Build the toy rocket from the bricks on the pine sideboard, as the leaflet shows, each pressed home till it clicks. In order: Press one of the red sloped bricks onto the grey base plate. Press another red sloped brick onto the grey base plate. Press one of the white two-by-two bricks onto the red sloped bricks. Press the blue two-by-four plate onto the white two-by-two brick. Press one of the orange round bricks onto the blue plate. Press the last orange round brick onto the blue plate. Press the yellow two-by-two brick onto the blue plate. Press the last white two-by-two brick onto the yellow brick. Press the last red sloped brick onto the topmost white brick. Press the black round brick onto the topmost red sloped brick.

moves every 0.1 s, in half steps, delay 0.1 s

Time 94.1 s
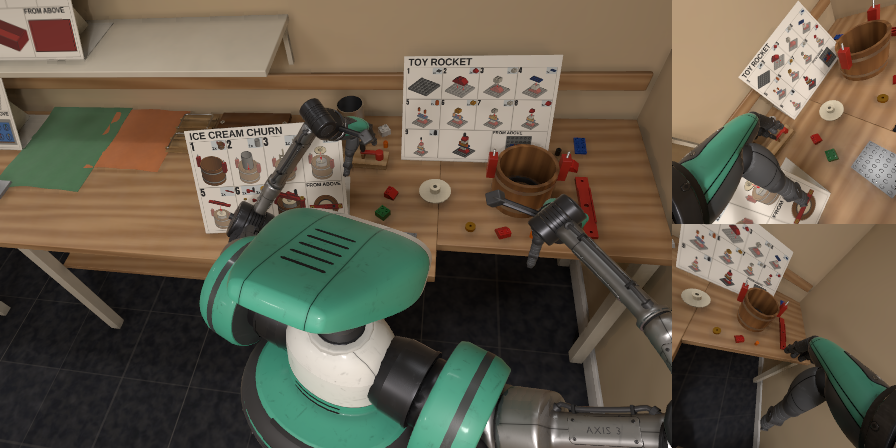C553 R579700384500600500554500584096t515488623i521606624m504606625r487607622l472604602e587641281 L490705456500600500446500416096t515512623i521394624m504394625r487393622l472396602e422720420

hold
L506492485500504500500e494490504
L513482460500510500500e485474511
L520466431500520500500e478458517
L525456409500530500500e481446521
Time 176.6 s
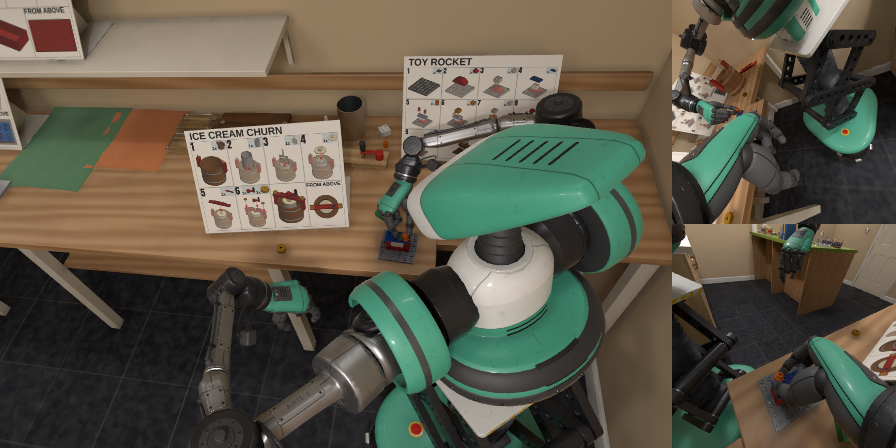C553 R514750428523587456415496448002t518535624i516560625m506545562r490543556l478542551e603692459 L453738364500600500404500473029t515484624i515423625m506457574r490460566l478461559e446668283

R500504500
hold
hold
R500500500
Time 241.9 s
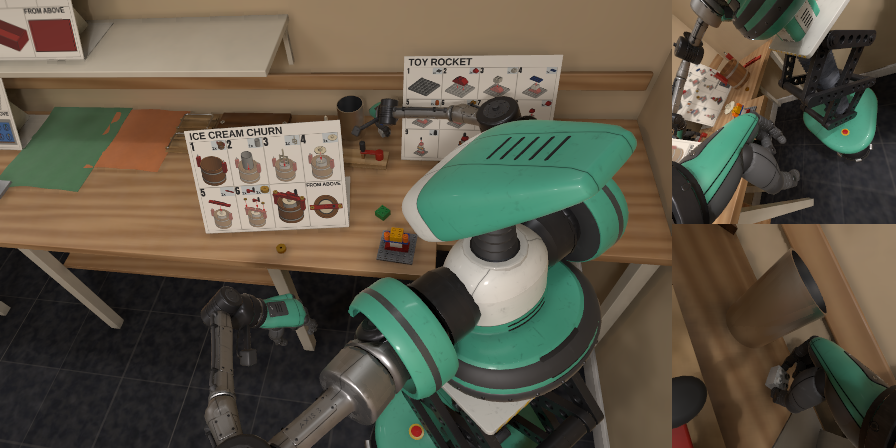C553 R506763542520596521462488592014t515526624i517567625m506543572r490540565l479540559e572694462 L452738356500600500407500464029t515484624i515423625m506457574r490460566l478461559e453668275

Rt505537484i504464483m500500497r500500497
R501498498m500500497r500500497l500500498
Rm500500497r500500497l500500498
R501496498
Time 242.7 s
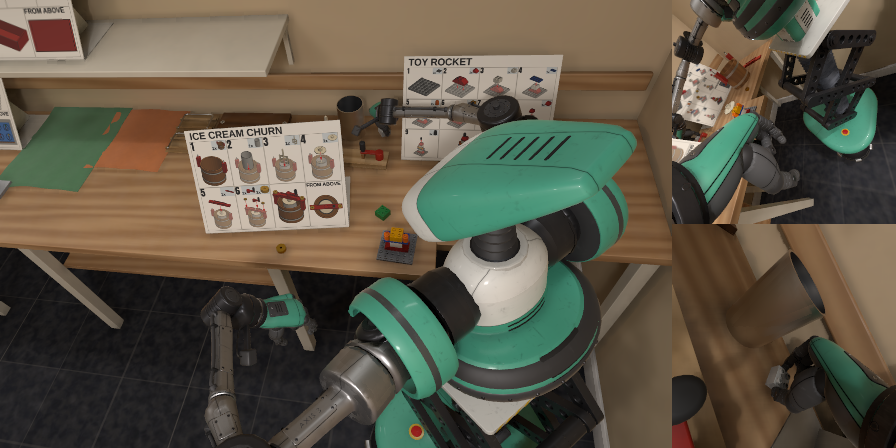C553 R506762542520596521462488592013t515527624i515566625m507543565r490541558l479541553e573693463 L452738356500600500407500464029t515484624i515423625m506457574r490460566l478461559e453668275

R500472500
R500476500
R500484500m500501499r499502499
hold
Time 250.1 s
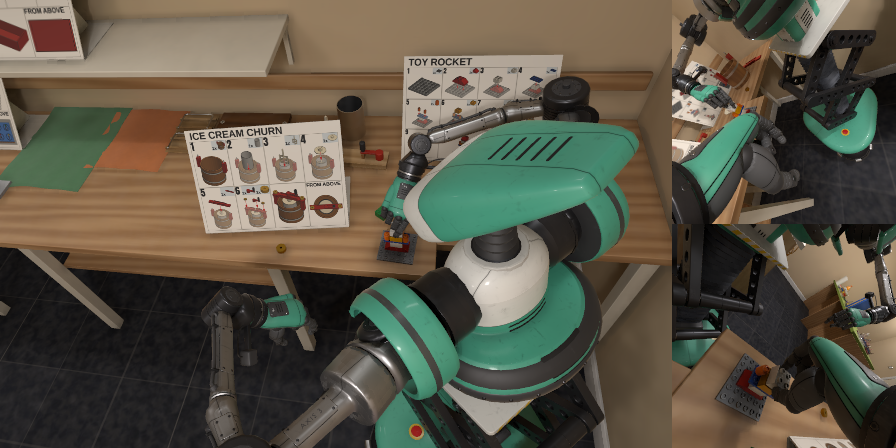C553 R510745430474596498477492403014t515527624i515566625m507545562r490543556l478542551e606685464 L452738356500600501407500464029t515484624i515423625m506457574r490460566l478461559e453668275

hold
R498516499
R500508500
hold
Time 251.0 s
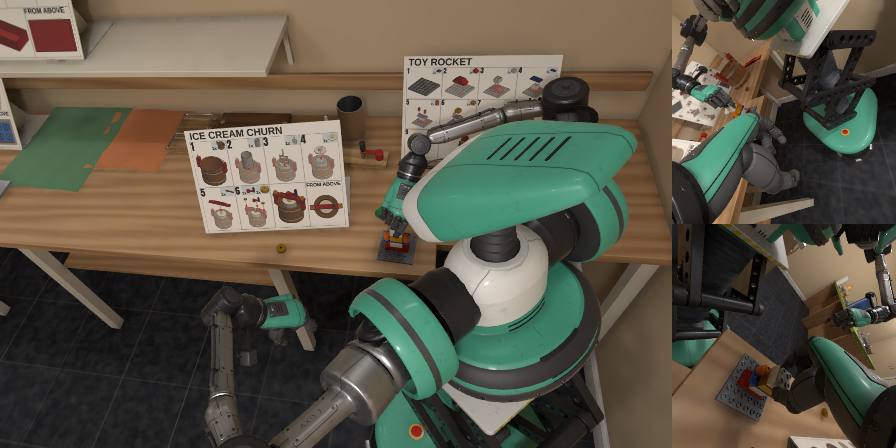C553 R510745430474597498477492403014t515527624i515566625m507545562r490543556l478542551e606686464 L452738356500600500407500464029t515484624i515423625m506457574r490460566l478461559e453668275

R498490499
R500490500
R500494500
hold
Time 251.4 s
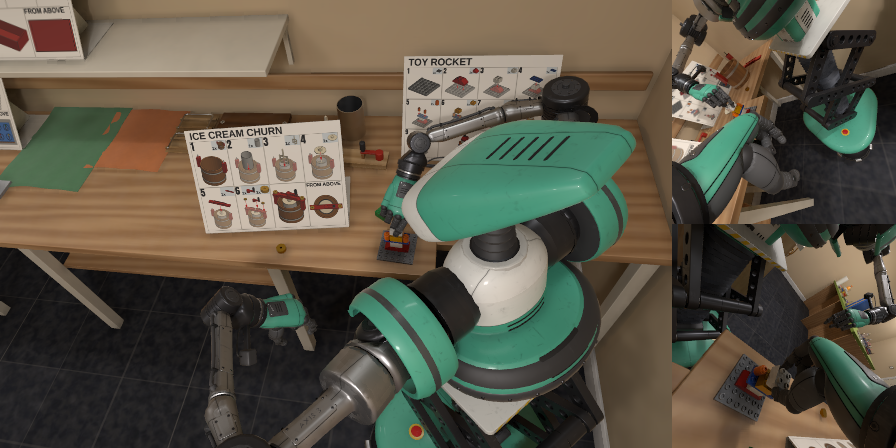C553 R510744430474597498477492403014t515527624i515566625m507545562r490543556l478542551e606685464 L452738356500600500407500464029t515484624i515423625m506457574r490460566l478461559e453668275

hold
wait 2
R500504500
R500506500
R500508500
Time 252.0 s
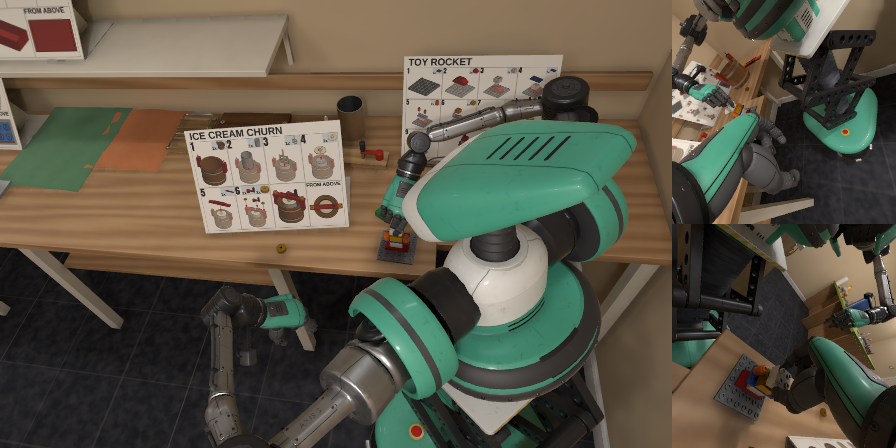C553 R510744430474597498477492403014t515527624i515566625m507545562r490543556l478542551e606685464 L452738356500600500407500464029t515484624i515423625m506457574r490460566l478461559e453668275

R500508500
R502506501
R504502501502500501500
R501502503
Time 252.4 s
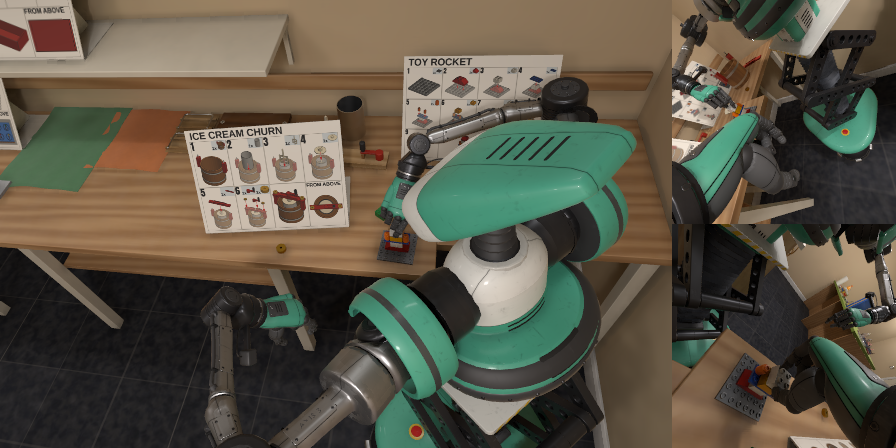C553 R510745430474597498477492403014t515527624i515566625m507545562r490543556l478542551e606686464 L452738356500600500407500464029t515484624i515423625m506457574r490460566l478461559e453668275

R497502503
R494502500
R495502496
R500502494
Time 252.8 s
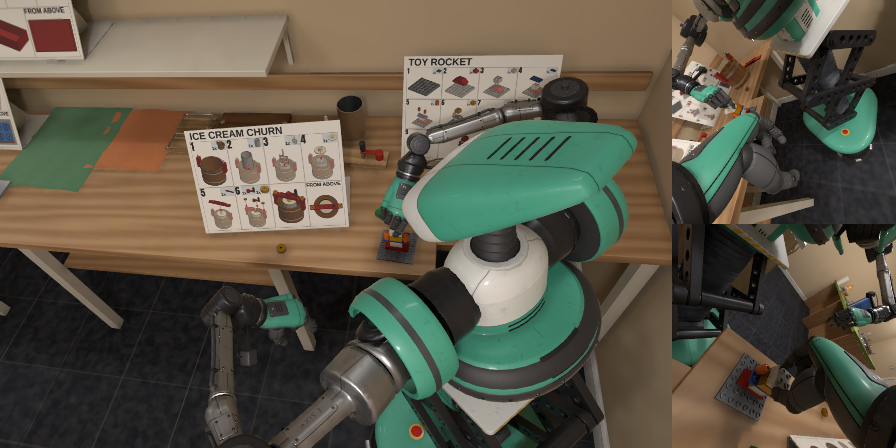C553 R510745430474597499477493403014t515527624i515566625m507545562r490543556l478542551e606686464 L452738356500600500407500464029t515484624i515423625m506457574r490460566l478461559e453668275

R504502495
R507502498
R507502505
R502502507
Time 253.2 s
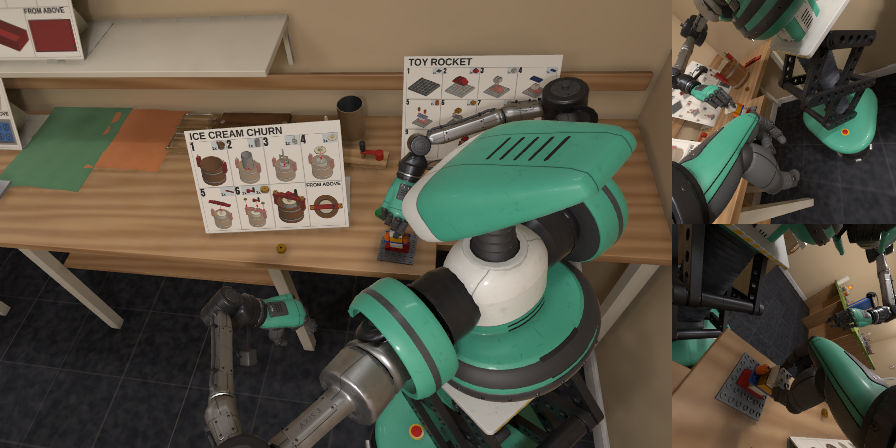C553 R510745429474597499477493403014t515527624i515566625m507545562r490543556l478542551e606686464 L452738356500600500407500464029t515484624i515423625m506457574r490460566l478461559e453668275

R496502505e493494502
R496504500
R497506497
R499512497
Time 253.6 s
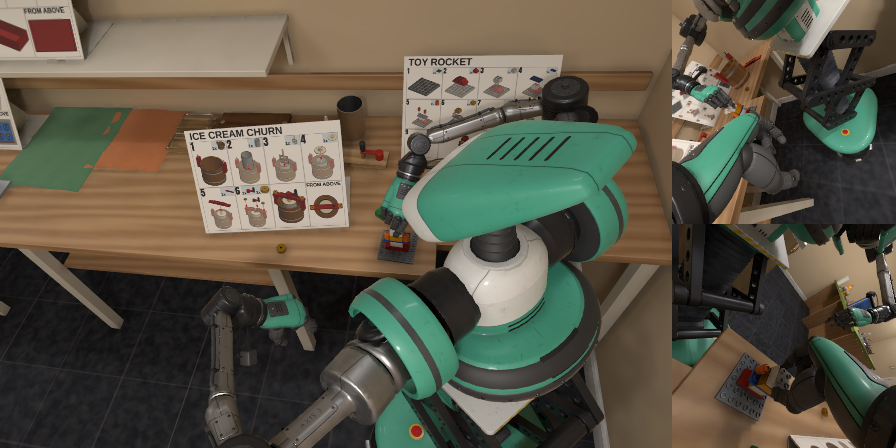C553 R510746430474597499477493403014t515527624i515566625m507545562r490543556l478542551e606685464 L452738356500600500407500464029t515484624i515423625m506457574r490460566l478461559e453668275

R499518497
R499522497
R498520499
R498522499
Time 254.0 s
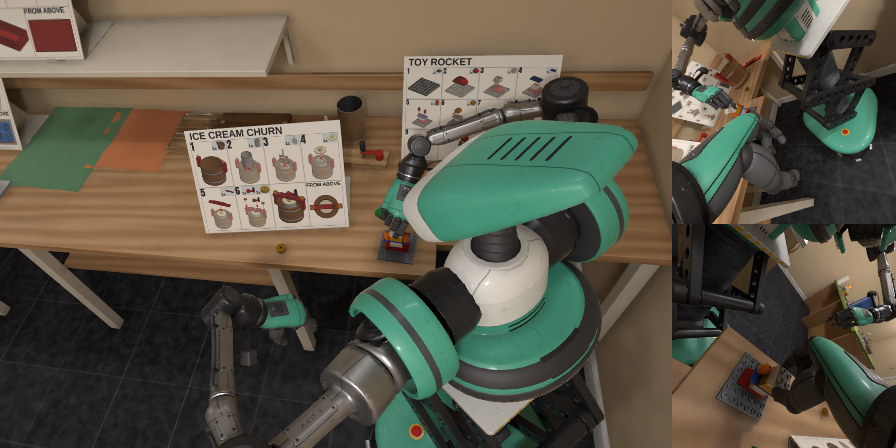C553 R510747430473596499477493403014t515527624i515566625m507545562r490543556l478542551e606686464 L452738356500600500407500464029t515484624i515423625m506457574r490460566l478461559e453668275

R498520499
R498512499
R499506497
R499504497
hold
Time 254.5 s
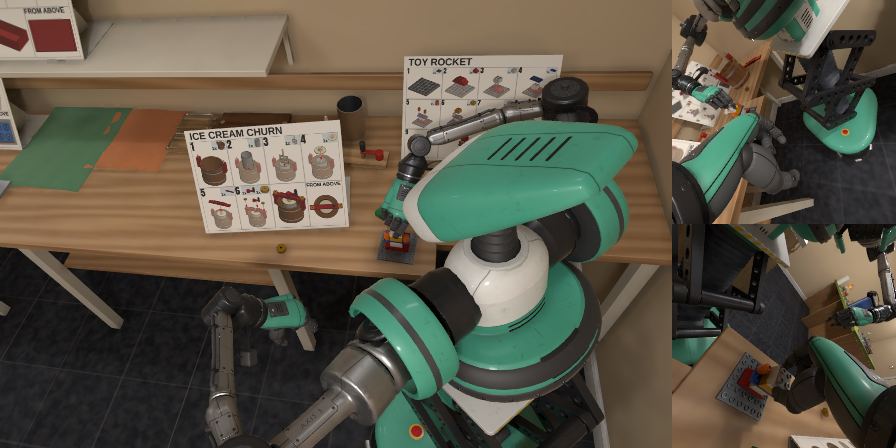C553 R510746430474596499477493403014t515527624i515566625m507545562r490543556l478542551e606686464 L452738356500600500407500464029t515484624i515423625m506457574r490460566l478461559e453668275

hold
Rt503529490i505472489
R500504500t501510498i502490498
Rt500499500i500501500
R500502500t500499500i500501500
Rt500499500i500501500
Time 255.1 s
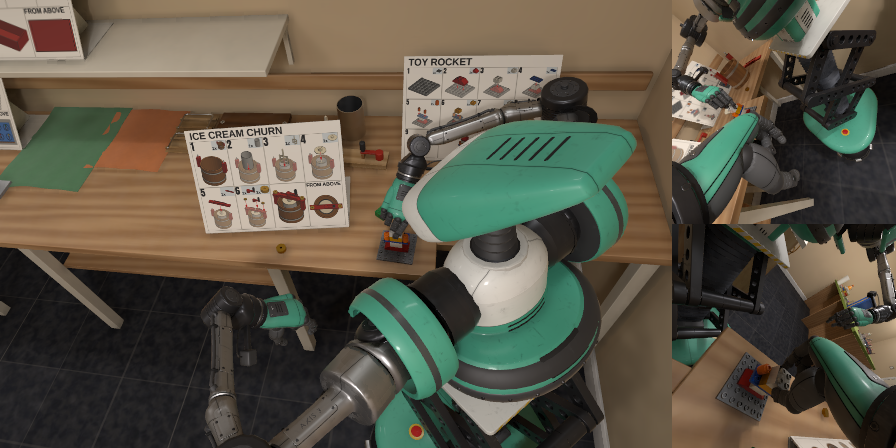C553 R510746430474597499477493403016t515525624i515567625m507545562r490543556l478542551e606686464 L452738356500600500407500464029t515484624i515423625m506457574r490460566l478461559e453668275

R500496500t500498500i500502500
R500482500t500494500i500505500m500499502r500499501l500499501
R500464500t501490500i500510500m500499506r500499502
R500452500t501493500i500507500r500498506l501498505
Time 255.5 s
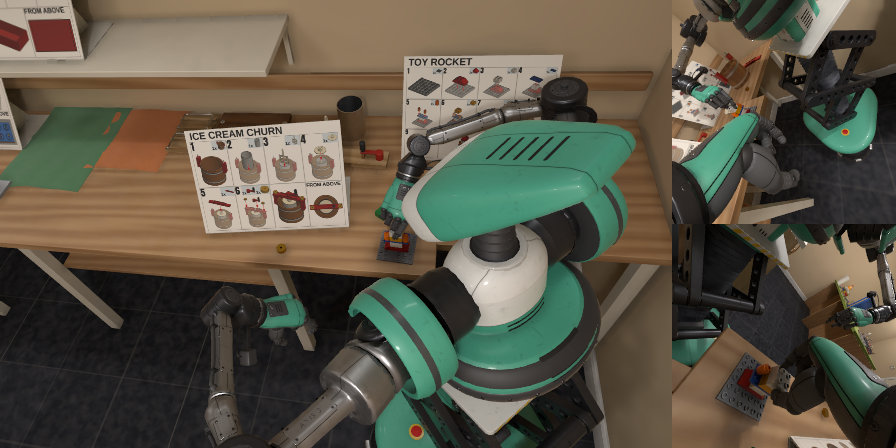C553 R510745430474597499477493403021t514522624i515571625m507545563r490543556l478541551e606686464 L452738356500600500407500464029t515484624i515423625m506457574r490460566l478461559e453668275

R501452498t500497500i500503500m500500506r500499504l501499504e503478499
R500476500m500500506l501498503
R499502502t500501500r501498503l501499503
R499512502m500500503r500498503
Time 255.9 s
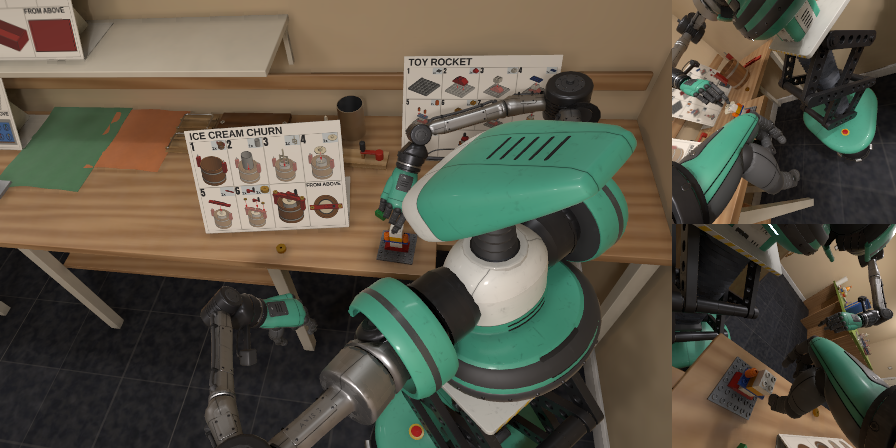C553 R510737430474597499477493403031t515515624i515577625m507544571r490541561l478539556e607682464 L452738356500600500407500464029t515484624i515423625m506457574r490460566l478461559e453668275

Rr500499503
Rl500500501
R501500498r500501501l500500501
R501498498r500501501 L500498500
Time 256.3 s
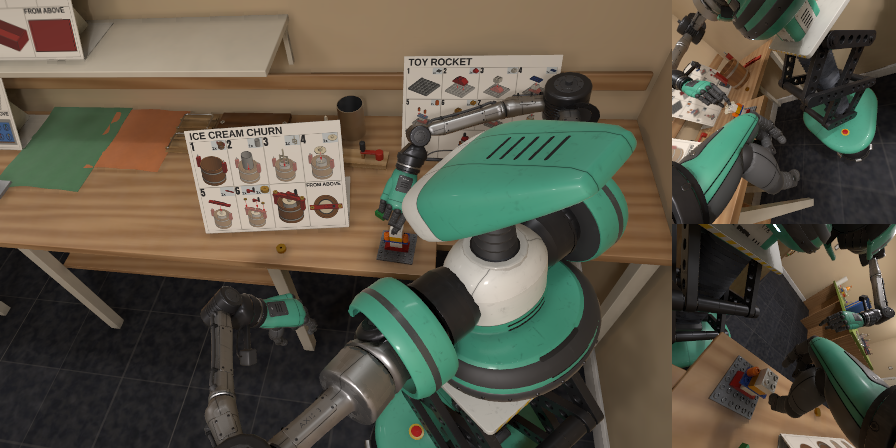C553 R510739430474597499477493403030t515516624i515577625m507544574r490539564l479538558e606683464 L452738356500600500407500464029t515484624i515423625m506457574r490460566l478461559e453668275

R501488498r500501501l500501501e503518497 L500490500e501490498
R501470498e505528491 L500474500e501476496
R503456499r500500501e506526485 L501456498502500501500e502464494
R503444499e503516482 L503446499e500458494
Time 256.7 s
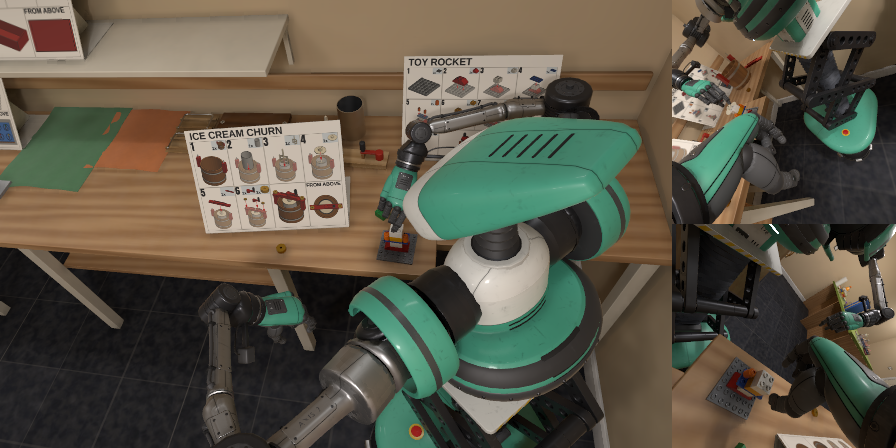C553 R510734430474597499477493403030t515516624i515577625m507544574r490540565l478539559e607686464 L451734356500600501407500463029t515484624i515423625m506457574r490460566l478461559e453666275

R501448498502500501500e498504482 L503448499e498458495
R500454500e498494482 L501452498e497462497
R497456501e496490483 L498456499e497462497
R499458502e496486483 L499458502e496462499
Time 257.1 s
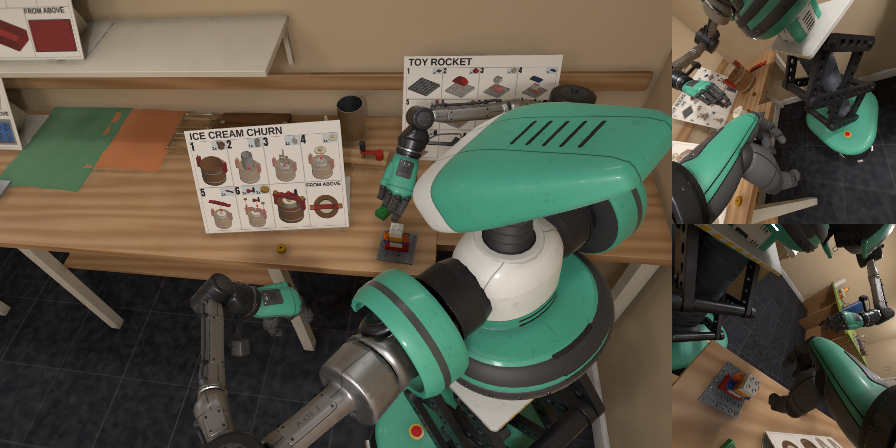C553 R510724429474596500477493403030t515516624i515577625m507544574r490540566l478539560e607687460 L452723356500600501407500464029t515484624i515423625m506457574r490460566l478461559e453658273

R500460500e496488483 L502460501e496462500
R500462500e495490481 L500460500e496462500
R500466500498500499500e493494478 L500464500e496462500
R500476500e493500478 L500474500498500499500e495466502
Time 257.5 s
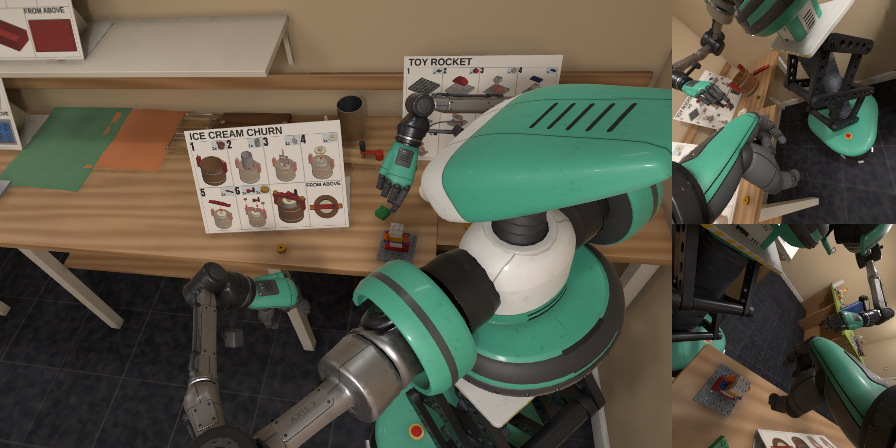C553 R510715430474596499477493403030t515516624i515577625m507544574r490540566l478539560e606684456 L452715356500600501407500464029t515484624i515423625m506457574r490460566l478461559e453650273

Re492514482 Le496480505
hold
hold
hold
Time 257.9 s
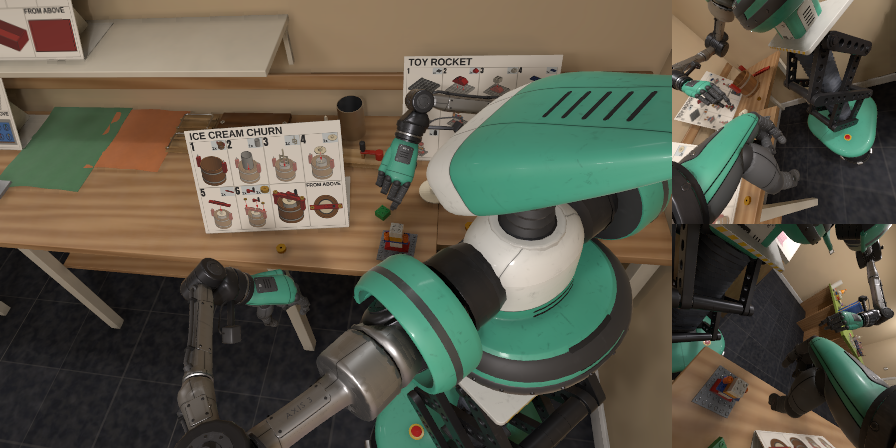C553 R510714430474597499477492403030t515516624i515577625m507544574r490540566l478539560e605686453 L452713356500600500407500464029t515484624i515423625m506457574r490460566l478461559e452646274

hold
R523488513501500498500
R546480531501502496500
R572474547500502494500 L500498500
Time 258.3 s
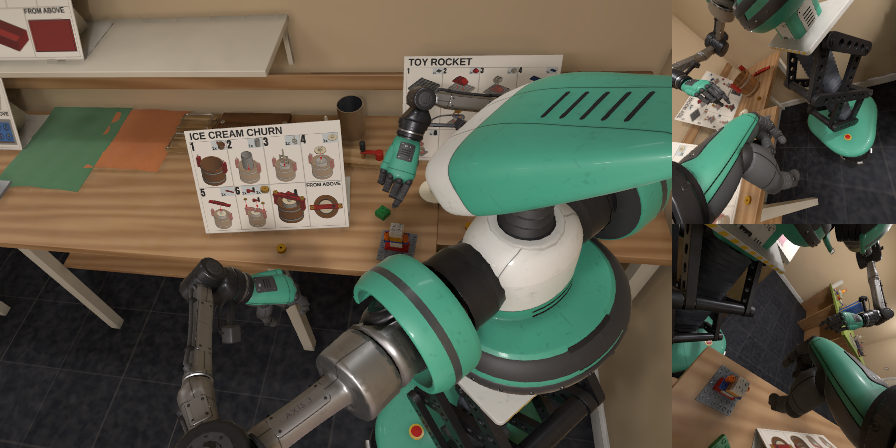C553 R513712431475597499477493403030t515516624i515577625m507544574r490540566l478539560e606686453 L452713356500600500407500464029t515484624i515423625m506457574r490460566l478461559e452646274

R589474554498502493500
R598476557499500491500
R600482556500500489500
R599486560500504489500
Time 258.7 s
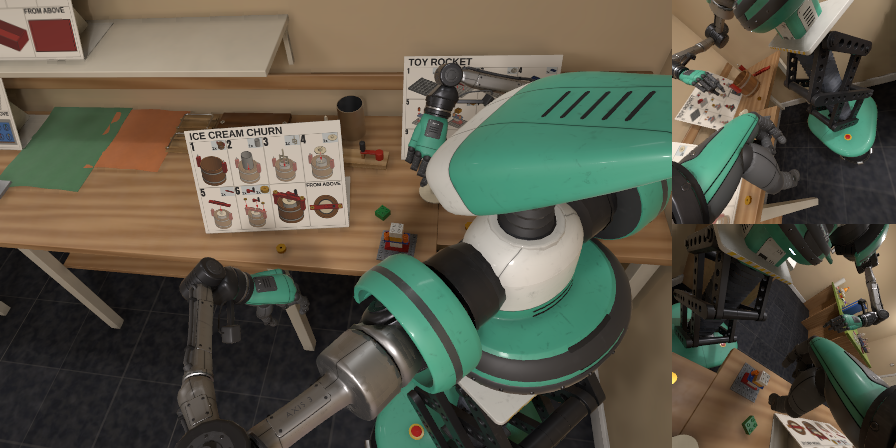C553 R531708442479598499475494403030t515516624i515577625m507544574r490540566l478539560e620680452 L452713356500600500407500464029t515484624i515423625m506457574r490460566l478461559e452646274

R598490562500508489500
R599494566501510492500
R599500566501510492500
R597506566500510494500
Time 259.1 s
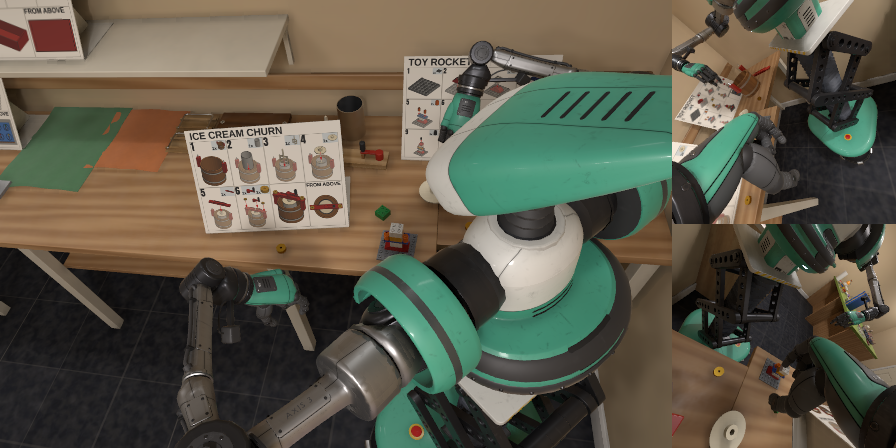C553 R551706455485599501470496405030t515516624i515577625m507544574r490540566l478539560e634672447 L452713356500600500407500464029t515484624i515423625m506457574r490460566l478461559e452646274

R596512563500508494500
R596516563500506496500
R596518561500506496500
R598520562500506496500
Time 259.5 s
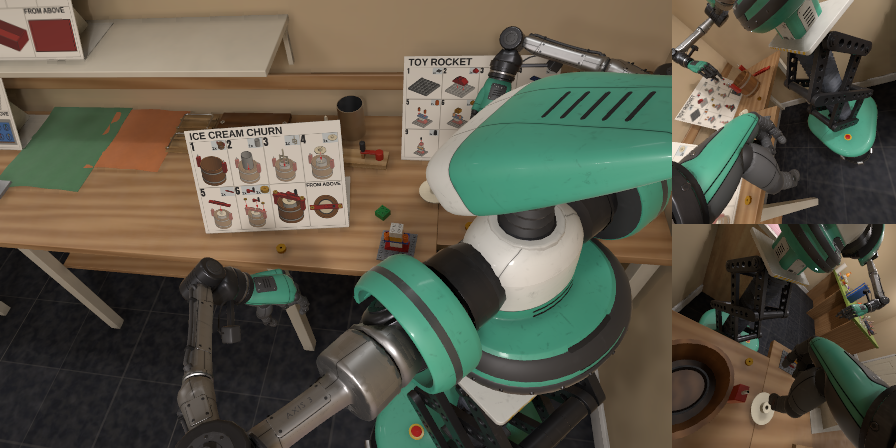C553 R571709468488599501465497407030t515516624i515577625m507544574r490540566l479539560e644665441 L452713356500600500407500464029t515484624i515423625m506457574r490460566l478461559e452646274

R597522559500504496500
R599526555500504496500
R600528552500504496500
R603534549500504496500
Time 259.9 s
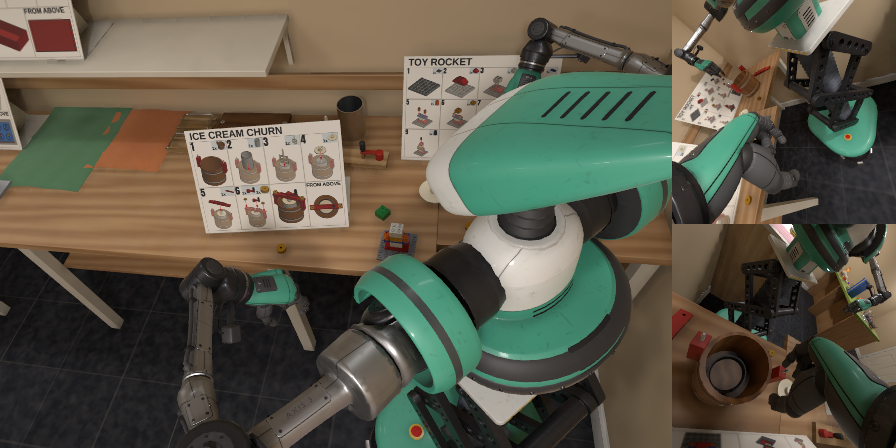C553 R591714480490600501461497408030t515516624i515577625m507544574r490540566l478539560e648661438 L452713356500600500407500464029t515484624i515423625m506457574r490460566l478461559e452646274

R603542544500504494500
R600552537500504494500
R592558529500504494500
R586564521500504494500
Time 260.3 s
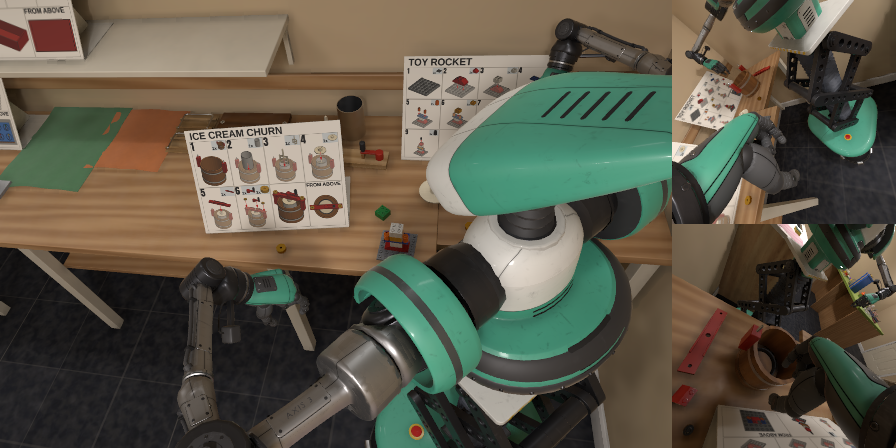C553 R612723488493600500458497409030t515516624i515577625m507544574r490540566l478539560e649660437 L452713356500600500407500464029t515484624i515423625m506457574r490460566l478461559e452646274

R582572515500504494500
R579580507500506494500
R572584502500506494500
R560580495500506494500
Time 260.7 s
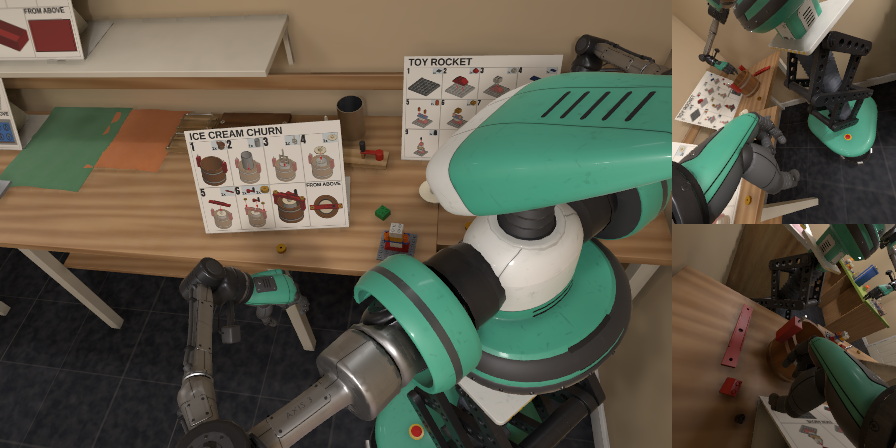C553 R629738491496600500455498411030t515516624i515577625m507544574r490540566l478539560e648665438 L452713356500600500407500464029t515484624i515423625m506457574r490460566l478461559e452646274

R546572492500506494500
R533554492e492514505
R522538493501502496500
R511518498501502498500
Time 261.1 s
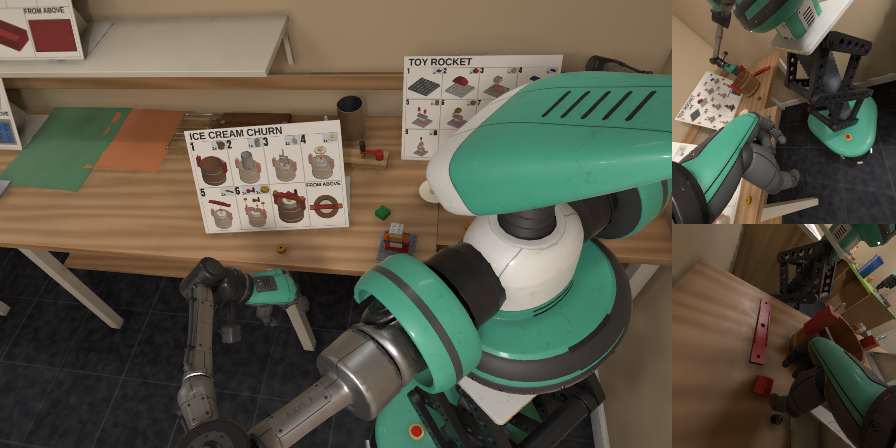C553 R638751490499600500452499413030t515516624i515577625m507544574r490540566l479539560e646670438 L452713356500600500407500464029t515484624i515423625m506457574r490460566l478461559e452646274

hold
hold
hold
hold
R497512501500494500500
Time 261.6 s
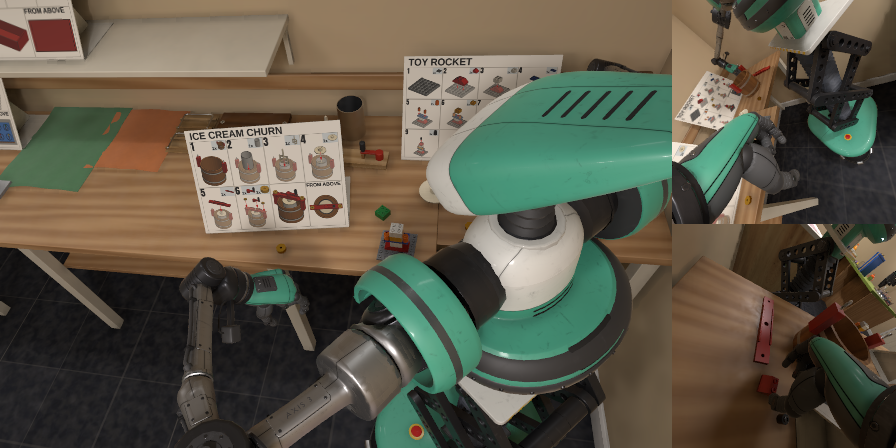C553 R639753489500600500451500413030t515516624i515577625m507544574r490540566l478539560e645671439 L452713356500600500407500464029t515484624i515423625m506457574r490460566l478461559e452646274

R497526503500488500500
R496536505500486500500
R499538504500490500500
R499534502
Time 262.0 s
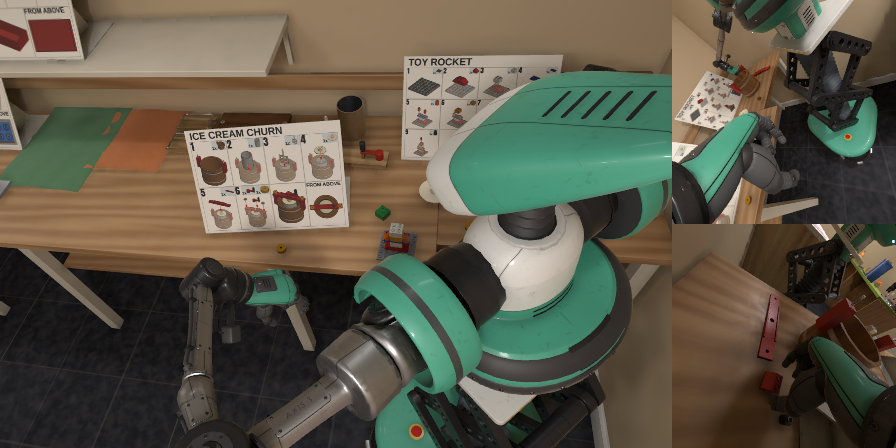C553 R638758490500600500457500410030t515516624i515577625m507544574r490540566l478539560e642674440 L452713356500600500407500464029t515484624i515423625m506457574r490460566l478461559e452646274

R500526500
R499514502
hold
hold
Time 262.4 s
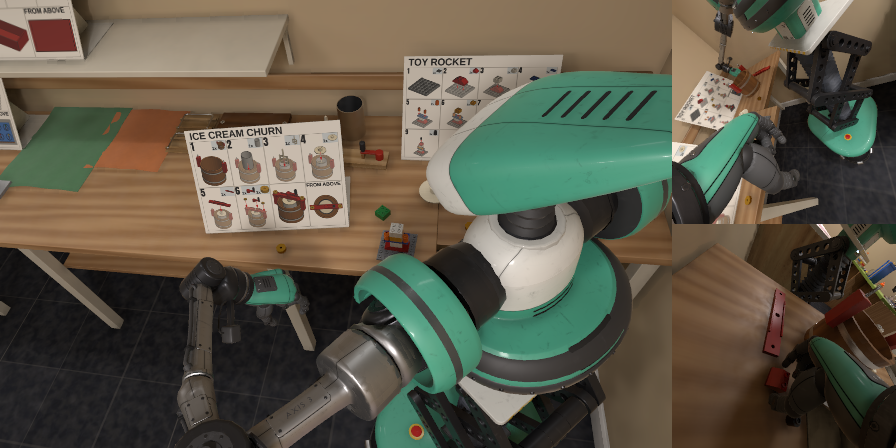C553 R638763490500600500458500409030t515516624i515577625m507544574r490540566l478539560e639679442 L452713356500600500407500464029t515484624i515423625m506457574r490460566l478461559e452646274

hold
hold
R499500497t500503500i500497500
Rt500505500i500495500
Ri500495500
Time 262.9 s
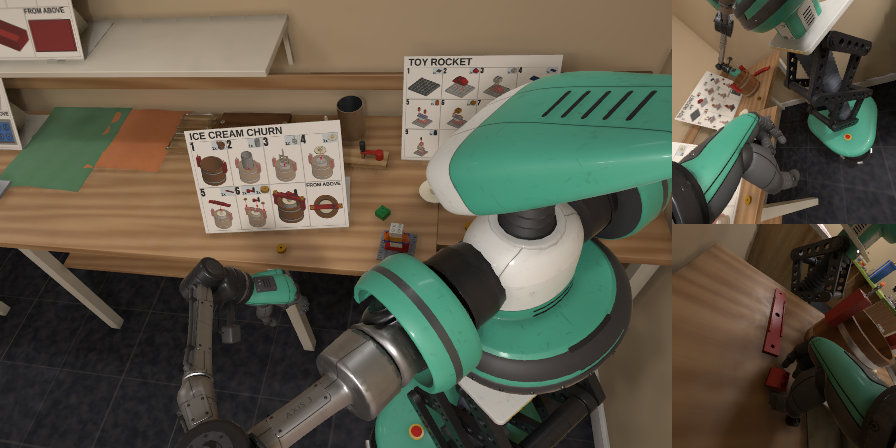C553 R638763490500600500458500409027t515518624i515576625m507544574r490540566l478539560e639679442 L452713356500600500407500464029t515484624i515423625m506457574r490460566l478461559e452646274

Rt500504500i500495500
Rt500504500i500495500
R500498500i500495500
Rt500504500i500495500
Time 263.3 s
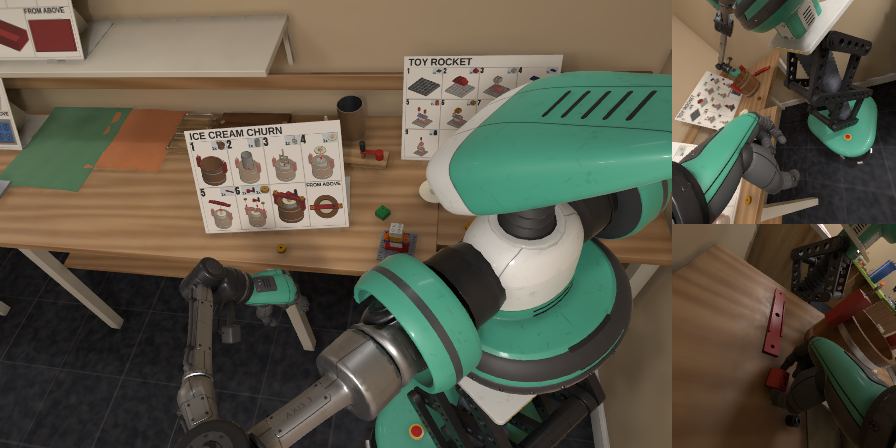C553 R638763490500600500458500409019t515523624i515569625m507544574r490540566l478539560e639679441 L452713356500600500407500464029t515484624i515423625m506457574r490460566l478461559e452646274

R500496500t500504500i500495500
R500490500t500507499i501493499
R500484500t502521494i504479493m500500498r500500498l500500498
R501478498t503534487i506467485m500500497r500500497l501500497
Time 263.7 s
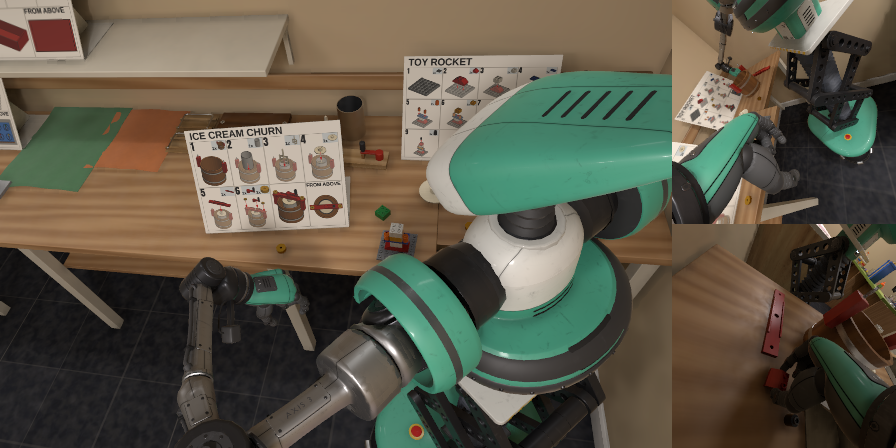C553 R638761490500600500458500409016t515524625i515567626m507544574r490540566l478539560e640678441 L452713356500600500407500464029t515484624i515423625m506457574r490460566l478461559e452646274

R501474498t504537484i506464482m500500497r500500497
R501476498t504538484i506463482m500500497r500500497l501501497
R503484499m500500497r500500497
R500492500m500500497r500500497l500500498
